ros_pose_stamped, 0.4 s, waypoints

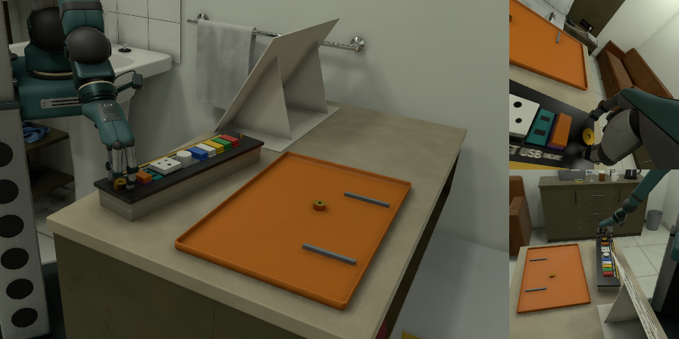R 86 -469 65, 0 -2 -100, 3 -100 2, 14, tips 6 26 124, 25 66 126, 7 45 70. Base. Camera -97 -1274 475, 44 79 -43, 89 -46 6
pose: {position: {x: 0.0861, y: -0.4688, z: 0.0649}, orientation: {x: 1.000, y: 0.014, z: -0.002, w: 0.012}}
gripper: {position: 0.0141}
thumb: {thumb_x: 0.0062, thumb_y: 0.0262, thumb_z: 0.1243}
index: {index_x: 0.0251, index_y: 0.0660, index_z: 0.1256}
middle: {middle_x: 0.0069, middle_y: 0.0446, middle_z: 0.0704}
base: {forward: 0.0000, left: 0.0000, turn_left: 0.000}

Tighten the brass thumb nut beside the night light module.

pose: {position: {x: 0.0859, y: -0.4685, z: 0.0647}, orientation: {x: 1.000, y: 0.017, z: -0.003, w: 0.013}}
gripper: {position: 0.0000}
thumb: {thumb_x: 0.0111, thumb_y: 0.0469, thumb_z: 0.1220}
index: {index_x: 0.0235, index_y: 0.0454, index_z: 0.1206}
middle: {middle_x: 0.0069, middle_y: 0.0445, middle_z: 0.0696}
base: {forward: 0.0002, left: 0.0000, turn_left: 0.000}
